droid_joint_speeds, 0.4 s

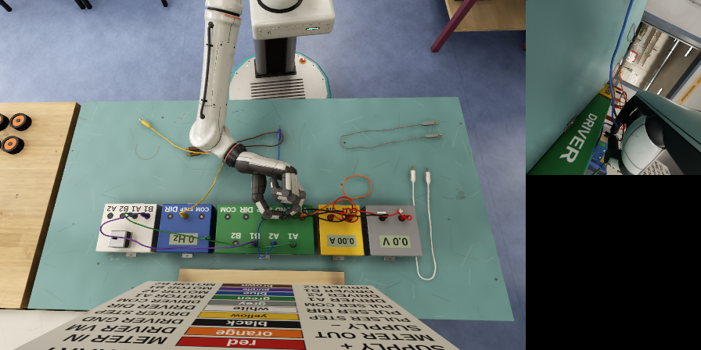R joints 22 55 78 -58 -83 -11, 873 -62 85, 96 18 -20, -18 98 3, 0, tips 23 53 155, 26 79 158, 9 64 89, -14 61 79, -31 60 72. Torso joints 495. Base. Camera 983 -98 774, -32 -2 -95, 7 100 -5

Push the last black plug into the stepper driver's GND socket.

[0.00, 0.00, 0.00, 0.00, 0.00, -0.01, 1.00, 0.000, 0.000, 0.000, 0.000, 0.000, 0.000, 0.000, 0.000, 0.000, 0.000, 0.000, 0.000, 0.000, 0.000, 0.000, 0.000, 0.000, 0.000, 0.000]
